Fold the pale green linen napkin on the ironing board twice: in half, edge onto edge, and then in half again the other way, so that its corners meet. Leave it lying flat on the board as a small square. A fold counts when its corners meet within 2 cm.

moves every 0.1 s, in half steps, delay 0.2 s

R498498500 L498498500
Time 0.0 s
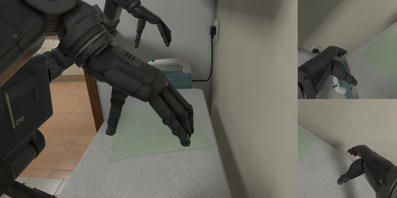C525 R497545319500600501599500488096t515488623i521606624m504606625r487607622l472604602e427536270 L500535448500600500401500512096t515512623i521394624m504394625r487393622l472396602e444527511

hold
Li501500500r500511501l500502501
Li502500500m501500500r500542494l502524507
Li502500500m502500500r502563467l506554496
Lr503549448l507560468
Lr502522458l505537455
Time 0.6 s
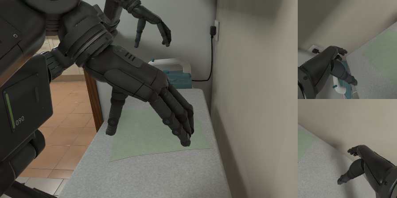C525 R497545319500600501599500488096t515488623i521606624m504606625r487607622l472604602e427536271 L500535448500600500401500512096t515512623i522395624m505394625r487424619l473412608e444527511

Lr501503481l501510466
Ll500500486
Lr500500498l500498495
Lr500499496l501499497
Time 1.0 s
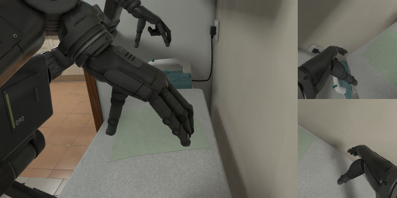C525 R497545319500600501599500488096t515488623i521606624m504606625r487607622l472604602e427536271 L500535448500600500401500512096t515512623i523394624m506394625r490461571l478462564e444527511

Ri501500500r500489501l500498501
Ri502500500m501500500r500458494l502476507 Lr500500498l500500499
Ri502500500m502500500r502437467l506446496 Lr500500499
Rm502500500r503451448l507440468
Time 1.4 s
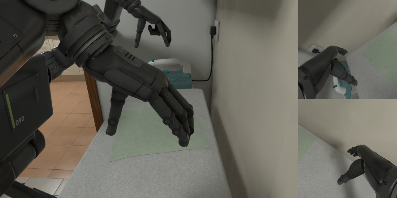C525 R497545319500600501599500488096t515488623i522605624m504606625r487599622l472602604e427536271 L500535448500600500401500512096t515512623i523394624m506394625r490460567l479461560e444527511

Rl505463455
Rl501490466
Rl500500486
Rr500500498l500502495
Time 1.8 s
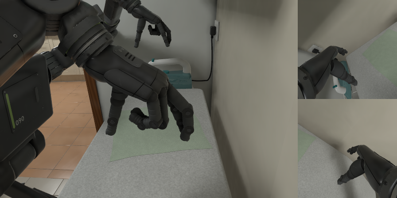C525 R497545319500600501599500488096t515488623i523606624m506606625r490540572l479538570e427536271 L500535448500600500401500512096t515512623i523394624m506394625r490460566l479461560e444527511

R498500500r500501496l500501497
Re498498500 L498500500e498496500
Re494492498 Le496492502
Re490486499 Le490486505
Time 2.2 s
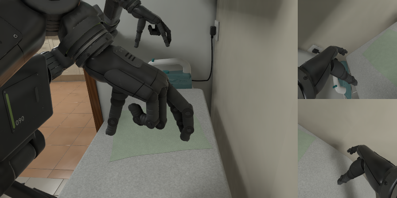C525 R497545319500600501599500488096t515488623i523606624m506606625r490540568l478539561e427536271 L500535448500600500401500512096t515512623i523394624m506394625r490460566l479461560e444527511

R498500500e488484497 Le488484507
Re486482497 Le488480507
Re486478497 Le488476507
Re482474497 L500500498e484472507
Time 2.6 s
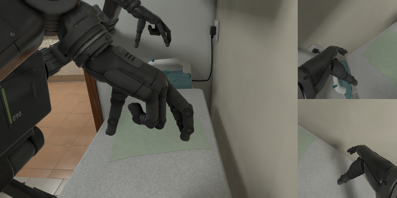C525 R497545319500600501599500488096t515488623i523606624m506606625r490541567l478539560e425534270 L500535448500600500401500512096t515512623i523394624m506394625r490460566l479461560e443525512

Re482474497 L498502500e485472509
Re482470497 Le483468509
Re482470497 Le484468507
Re484470497 Le486466507
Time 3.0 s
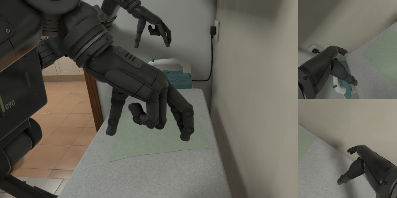C525 R497545319500600501599500488096t515488623i523606624m506606625r490541567l478539560e422528270 L501535448500600500401500512096t515512623i523394624m506394625r490460566l479461560e440519513

R498498500e484470499 Le486466507
Re486470499 Le486468507
Re486472499 Le486470505
Re488474499 Le488474505
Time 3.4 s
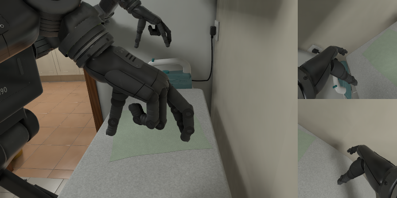C525 R497545319500600501599500488096t515488623i523606624m506606625r490541567l478539560e419522269 L501536447500600500401500512096t515512623i523394624m506394625r490460566l479461560e437513514

Re490476499 L496496500e492476504
R498496500e492480498 Le494478502
Re494484498 Le494480502
Re496488498 L498498500e496486502
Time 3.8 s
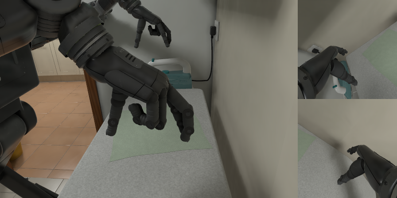C525 R497546319499600501599501488096t515488623i523606624m506606625r490541567l478539560e416517269 L500535448500600500401500512096t515512623i523394624m506394625r490460566l479461560e435507515

R498494498e496490500 Le498490500
hold
hold
R496500500
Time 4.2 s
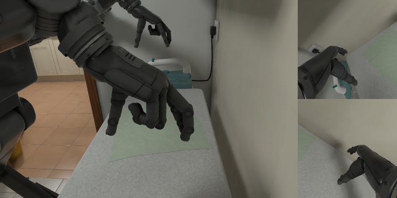C525 R497545319500600501599500488096t515488623i523606624m506606625r490541567l478539560e415514269 L500535448500600500401500512096t515512623i523394624m506394625r490460566l479461560e434504516

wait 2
R498496500
hold
R498498506502500500500
R497502514508498500500
R496506526514498501500
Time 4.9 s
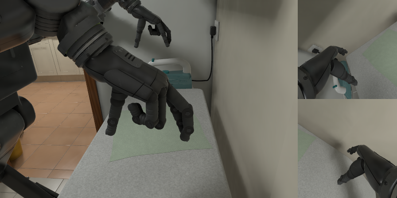C525 R497545319500600501599500488096t515488623i523606624m506606625r490541567l478539560e415514269 L500535448500600500401500512096t515512623i523394624m506394625r490460566l479461560e434504516

R492510537520496503500e498502498
R491510547526496504500e496500496
R487512557534498506500e498504498
R484510569543498507500e498506498
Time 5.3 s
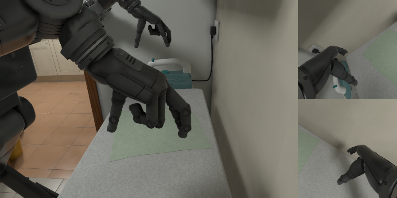C525 R497547324499600509599502489096t515488623i523606624m506606625r490541567l478539560e416515269 L500535448500600500401500512096t515512623i523394624m506394625r490460566l479461560e434504516

R481508577549498509500e498512498
R477502584555500513500e496510498
R473496588561504516500e498510500
R474486592567508520500e496510498
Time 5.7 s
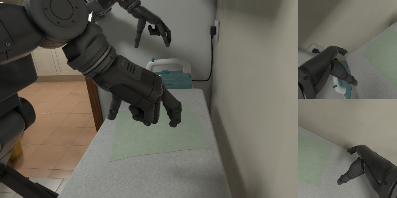C525 R494549338493593536599510493096t515488623i523606624m506606625r490541567l478539560e415516269 L500535448500600500401500512096t515512623i523394624m506394625r490460566l479461560e434505516

R473480590572512524500e498514498
R477466584578516529500e496516498
R480458573582520535500e496514498
R490446563587526541500e494516498
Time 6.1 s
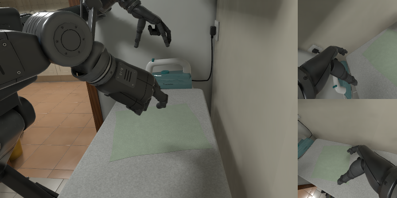C525 R489546358485567573597526496096t515488623i523606624m506606625r490541567l478539560e415518269 L500535448500600500401500512096t515512623i523394624m506394625r490460566l479461560e434504516

R501444546589530547500e496518500
R516440527593536552500e496518500
R530448506594542558500e496514498
R543456487596546568500e496516498
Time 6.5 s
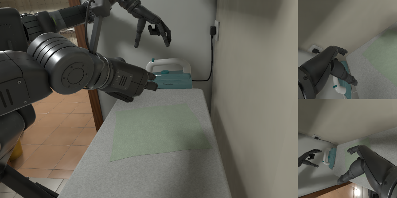C525 R487534372489512599585552503096t515488623i523606624m506606625r490541567l478539560e414521269 L500535448500600500401500512096t515512623i523394624m506394625r490460566l479461560e434504516

R552468469599548578500
R554482461603546586500
R548496461604542590500
R540506467600536588500e515504509
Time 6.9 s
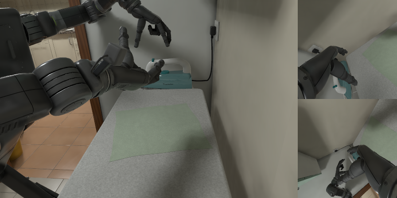C525 R497523369529452583558577525096t515488623i523606624m506606625r490541567l478539560e414524269 L500535448500600500401500512096t515512623i523394624m506394625r490460566l479461560e434504516

R530514474597532584500e519498511
R521526481593528578500e519502513
R511538485593528576500e517504511
R503546488593528576500e517504513
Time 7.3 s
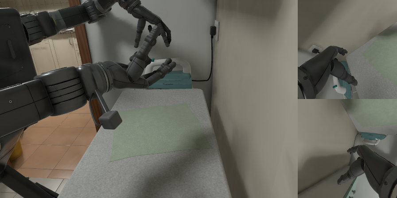C525 R508524361579446529523569568096t515488623i523606624m506606625r490541567l478539560e416526270 L500535448500600500401500512096t515512623i523394624m506394625r490460566l479461560e434504516

R494554492589530575500e517504513
R486560497585532573500e517504513
R476562501580534569500e517504513
R468564504578536567500e515504511
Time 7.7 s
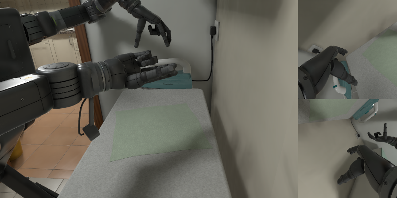C525 R510535357599490488514524596096t515488623i523606624m506606625r490541567l478539560e419527273 L500535448500600500401500512096t515512623i523394624m506394625r490460566l479461560e434504516

R462562504572538564500e515504513
R456560509568540562500e515502513
R452556509562542558500e515502513
R448552509555542555500e513502511
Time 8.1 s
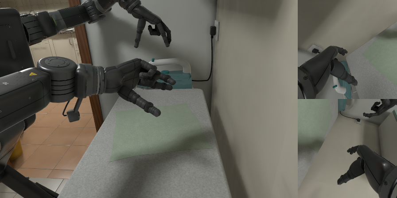C525 R504551357585545475536483592096t515488623i523606624m506606625r490541567l478539560e422528275 L500535448500600500401500512096t515512623i523394624m506394625r490460566l479461560e434504516

R446548509549542551500e513504511
R446542507543542547500e513502511
R446538507537542544500e513500511
R450532507530540538500e513500511
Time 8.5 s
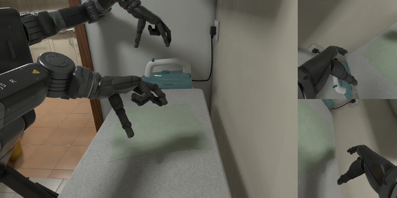C525 R493563359554582480569471567096t515488623i523606624m506606625r490541567l478539560e425528277 L500535448500600500401500512096t515512623i523394624m506394625r490460566l479461560e434504516

R452526505526536534500e511500511
R456524503522534531500e508502507
R460518502518530527500e508500507
R464516502513528523500e508500507
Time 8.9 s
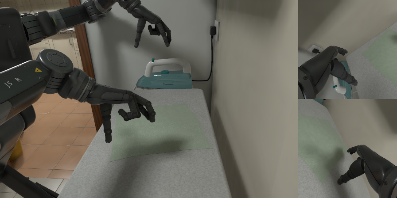C525 R482571361524596490590481539096t515488623i523606624m506606625r490541567l478539560e427529279 L500535448500600500401500512096t515512623i523394624m506394625r490460566l479461560e434504516

R468512500509524519500e508500507
R472510500507520516500e506500506
R478506499507514512500
R484504499504510508500
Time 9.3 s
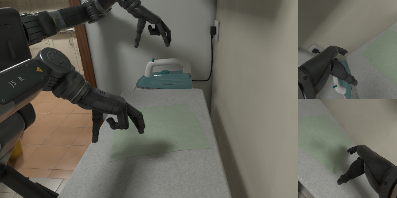C525 R474575361507600497598494518096t515488623i523606624m506606625r490541567l478539560e428529281 L500535448500600500401500512096t515512623i523394624m506394625r490460566l479461560e434504516

R490502499502506504500
hold
hold
hold
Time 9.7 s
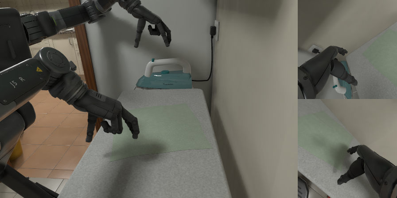C525 R471576362500600500599500510096t515488623i523606624m506606625r490541567l478539560e428530281 L500535448500600500401500512096t515512623i523394624m506394625r490460566l479461560e434504516

hold
hold
R498496498
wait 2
R498498498
hold
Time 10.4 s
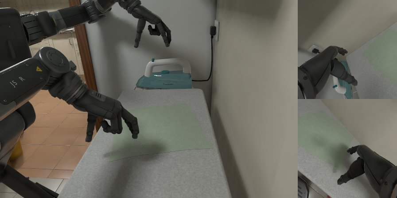C525 R471576362500600500599500510096t515488623i523606624m506606625r490541567l478539560e428529281 L500535448500600500401500512096t515512623i523394624m506394625r490460566l479461560e434504516

hold
Rt500505501i500492501m500495500 L491510491500498500500t500495501i500508501m500505500
R498500498t500510501i500486501m500489500 L487526481500496500500t500490501i500514501m500511500
R498502498t500511501i500486500m500488500 L478546467500494500500t500489501i501514500m500512500
R498504498500502502500t500513500i501489500m500488500 L471560460500492500500t500487500i501511500m500512500
R498504498t500512500i501488500m500488500 L465570454500492500500t500488500i500512500m500512500
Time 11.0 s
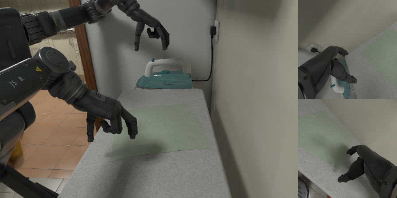C525 R471576361500600500599500510086t515495624i523594625m506598625r490541567l478539560e428529281 L499539446500600500401500510086t515505624i523406625m506402625r490460566l479461560e434505515

R498504500t500512500i500487500m500488500 L461572454500490500500t500488500i500513500m500512500e525514480
R498504500t500513500i500488500m500488500 L455570455500490500500t500487500i500512500m500512500e527516478
R498504498t500511500i500495500m500489500 L451566459500490498500t500489500i500505500m500511500e527518476
R496504498t500504500i500497500m500495500 L446564461500492500500t500496500i500503500m500505500
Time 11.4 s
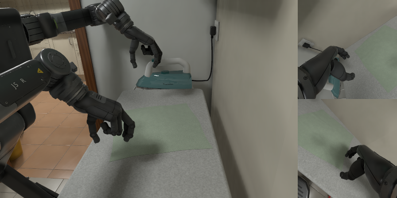C525 R471577361499600500600501509055t515510624i524578625m506583625r490541567l478539560e428530281 L492553437500600500400500504055t515490624i524422625m506417625r490460566l479461560e438508513

Rt500502500m500496500 L442560463500492500500t500498500m500504500
R498504500t500499500m500499500 L436562464500490500500t500501500m500501500
R498504500t500506499i500496499m500496499r500500498l501500499 L436558466500490500500t500494499i500504499m500504499r500500499l500500499
R498504498t500502500i500499500m500499500r500500499 L438554468500492500500t500498500i500501500m501501500l501500500
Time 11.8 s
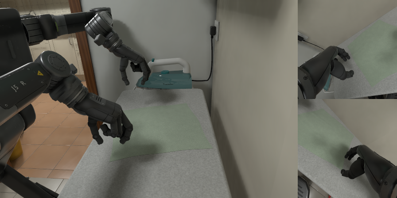C525 R471578361499600500600501509042t515518624i524574625m506575625r490541567l478539560e428531281 L481566429500600500400500498042t515482624i524426625m506426625r490460566l479461560e444513508

R498504498t500504500i500498500m500498500 L442550471500492500500t500496500i500502500m500502500
Rt500499500i500502500m500501500 L455538479502494500500t500501500i500498500m500499500e528520464
Ri500501500 L469526486502496500500i500499500m500499500e519516475
R498498500t500499500 L486510493500498500500t500501500e507510486
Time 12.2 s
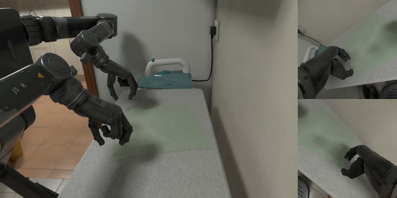C525 R471580361499600500600501510036t515521624i524572625m506572625r490541566l479539559e428531281 L470577423500600500400500491036t515479624i524428625m506428625r490460566l479461560e450520501

Le502504496
L498498500
hold
hold
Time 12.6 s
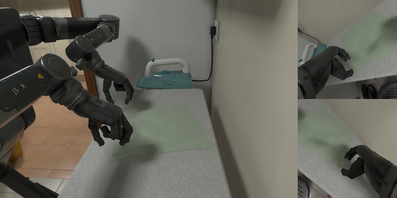C525 R470580361499600500600501509038t515520624i524573625m506573625r490541566l479539559e428531281 L467580422500600500400500490038t515480624i524427625m506427625r490460566l479461560e452522497

hold
hold
L498496500
hold
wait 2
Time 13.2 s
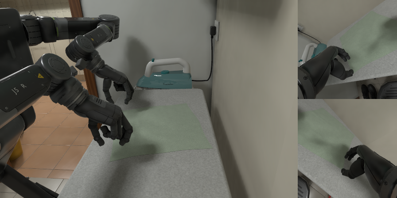C525 R470580361499600500600501509038t515520624i524573625m506573625r490541566l479539559e428531281 L467579422500600500400500490038t515480624i524427625m506427625r490460566l479461560e453522497

R500508500 L494508500
R500518500 L490520501
R500532500 L488532501
R500538500 L488538501
R500534500500498498500e496512500 L492534500
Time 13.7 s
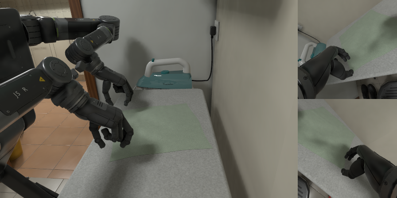C525 R471582361499600500600501509038t515520624i524573625m506573625r490541566l479539559e428533281 L466582422500600500400500490038t515480624i524427625m506427625r490460566l479461560e453523497

R500524500 L494526500
hold
R498502500 L498504500
hold
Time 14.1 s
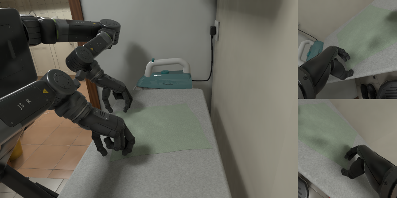C525 R471589361500600500599500510038t515520624i524573625m506573625r490541566l479539559e427535281 L465589422500600500400500490038t515480624i524427625m506427625r490460566l479461560e452527497

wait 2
R498500500
R498502500 L498502500
R498506500 L498504500
R500506500 L498506500
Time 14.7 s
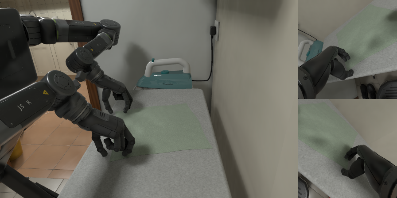C525 R471589361500600500599500510038t515520624i524573625m506573625r490541566l479539559e427536281 L465589422500600500400500490038t515480624i524427625m506427625r490460566l479461560e452528497

R500508500 L498506498
R498508498 L498506498
R498508498 L498508500
hold
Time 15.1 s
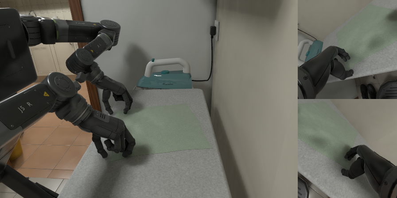C525 R471590361500600500599500510038t515520624i524573625m506573625r490541566l479539559e427536282 L465590422501600500400501490038t515480624i524427625m506427625r490460566l479461560e452528497

hold
Rt500502500i500498500m500498500 L500508500502500502500t500498500i500502500m500502500
R502508500t500504500i500496500m500496500 L502508500t500496500i500504500m500504500
R506506500 L506506500
R510506499i500495500m500496500 L508506502i500504500m500504500
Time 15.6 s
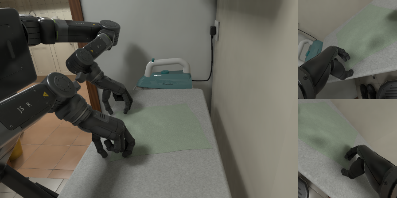C525 R471590361500600500599500510038t515520624i524573625m506573625r490541566l479539559e427536282 L465590422500600500400500490038t515480624i524427625m506427625r490460566l479461560e452528497

R510506499t500505500i500495500m500496500 L508506502t500495500i500504500m500504500
R510506499t500505500i500496500m500496500 L508506502i500504500m500504500
R510506499t500506500i500496500m500496500 L510506501t500495500i500504500m500504500
R512506499t500507500i500495500m500496500 L512506501t500494500i500504500m500504500
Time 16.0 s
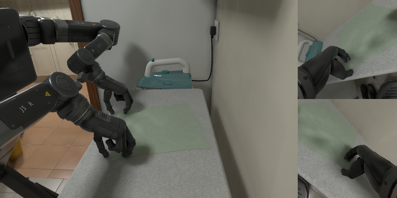C525 R472590361500600500599500510033t515520624i524568625m506568625r490541566l479539559e427536282 L466590422500600500400500490032t515479624i524431625m506432625r490460566l479461560e452528497

R512506499i500495500m500496500 L512504501t501493499i500504500m500504500
R512506499t500508499i500495500m500496500 L512504503t501492499i500504500m500504500
R512506499t500509499i500495500m500496500 L512504503t501492499i500504500m500504500
R512506499i500495500m500496500 L512504503t500495500i500503500m500504500
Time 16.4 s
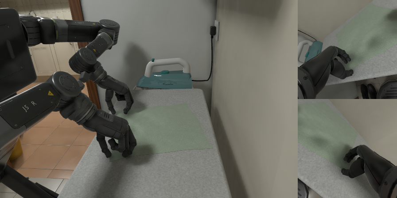C525 R474590362500600500599500511027t515521625i524562625m506563625r490541566l479539559e428536282 L467590422499600500400499490027t514478625i524436625m506437625r490460566l479461560e452528497

R512506499t501508499i500495500m500496500 L512504501t500495500i500503500m500504500
R512506499i500495500m500496500 L512506501t500494500i500503500m500504500
R512506499t501507500i500495500m500496500 L510506501t500492499i500504500m500504500
Rt500506500i500496500m500496500 L508506504t501491499i500504500m500504500
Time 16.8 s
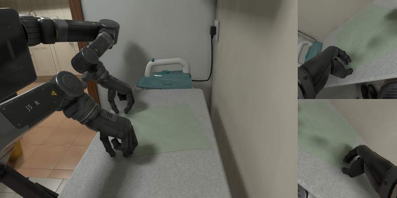C525 R475590362500600500599500511016t514525625i524555625m506558625r490541566l479539559e428536283 L469590422499600500400499490018t515475625i523441625m506442625r490460566l479461560e451527497

Rt500507500i500496500m500496501 Lt501490499i500504500m500504500
Rt500509499i500496499m500496500 Li500504500m500505500
Rt500510499m500495500 L504504502t500492499i500504500m500505500
Rt500510499m500495499 Lt500491499i500504500m500505500
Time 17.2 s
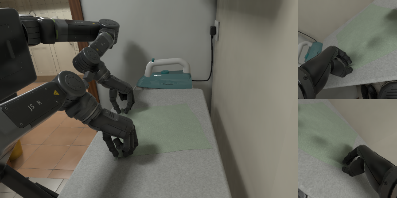C525 R477590362500600500599500511009t515528625i524550625m506553625r490541566l479539559e429536283 L470590422499600500400499490009t515471625i524446625m506447625r490460566l479461560e451527498

Rm500496500 Li500504499
Rt501510499 Lt500494500i500504499
Rt501509499 Lt500492500
Rt501510499 Lt500491499
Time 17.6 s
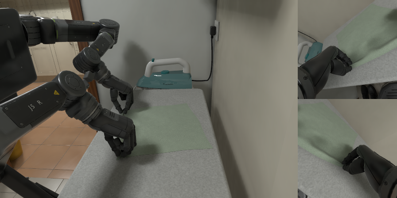C525 R477590362500600500599500511000t514534625i524547624m506548625r490541566l479539559e429536283 L470590422500600500400500490000t515465625i524451625m506452626r490460566l479461560e451527498

Rt501511498 Lt500489499
Ri500502501 Li499499500
R504504498t501513496i499499500m500495497 L504502502t501487495i499502499m499505497r500500499l500500499
R506494498500502500500t502518494i498495498m499493496r500500497l500500498 L506494504t501480494i498507498m499508496r500500497l500500497
